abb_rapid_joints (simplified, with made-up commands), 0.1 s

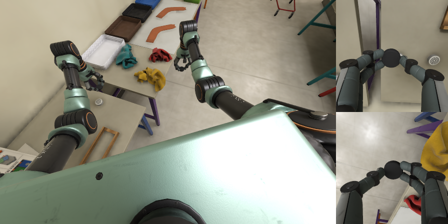R joints 48 3 59 2 -106 -77, 643 -266 193, 0 0 -100, 26 97 0, 25, tips 0 -21 145, 12 22 146, -12 21 146. L joints 47 4 62 3 -108 -37, 636 273 196, 0 -1 -100, -82 57 0, 25, tips 0 21 145, 12 -22 146, -12 -21 146. Torso joints 770. Base. Camera 114 -16 749, 40 -11 -91, -27 -96 0
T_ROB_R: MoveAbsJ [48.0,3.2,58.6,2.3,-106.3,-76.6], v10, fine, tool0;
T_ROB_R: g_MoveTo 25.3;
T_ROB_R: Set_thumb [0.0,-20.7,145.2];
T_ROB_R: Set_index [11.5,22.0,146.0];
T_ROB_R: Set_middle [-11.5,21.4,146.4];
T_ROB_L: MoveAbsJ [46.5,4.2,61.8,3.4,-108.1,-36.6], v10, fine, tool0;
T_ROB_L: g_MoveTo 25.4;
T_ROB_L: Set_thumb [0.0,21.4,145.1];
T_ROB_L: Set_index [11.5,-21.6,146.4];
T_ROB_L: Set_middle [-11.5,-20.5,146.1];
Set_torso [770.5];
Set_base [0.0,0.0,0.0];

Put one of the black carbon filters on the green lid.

T_ROB_R: MoveAbsJ [48.0,3.3,58.7,2.3,-106.3,-76.7], v10, fine, tool0;
T_ROB_R: g_MoveTo 10.6;
T_ROB_R: Set_thumb [0.0,-8.7,141.1];
T_ROB_R: Set_index [11.5,13.5,143.4];
T_ROB_R: Set_middle [-11.5,11.4,143.4];
T_ROB_L: MoveAbsJ [46.6,4.3,61.8,3.4,-108.1,-36.6], v10, fine, tool0;
T_ROB_L: g_MoveTo 10.6;
T_ROB_L: Set_thumb [0.0,8.9,140.7];
T_ROB_L: Set_index [11.5,-11.1,143.5];
T_ROB_L: Set_middle [-11.5,-11.3,143.4];
Set_torso [777.0];
Set_base [-0.1,0.0,0.0];
